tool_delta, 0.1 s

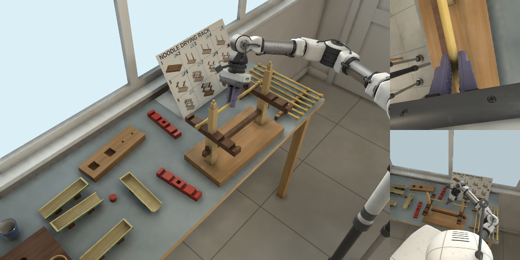R 135 900 1004, -14 87 -47, -68 26 68, 11. Base. Camera 1100, 0 72 69, 100 0 0

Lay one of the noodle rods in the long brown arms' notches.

R497502505500500500489 B500500500
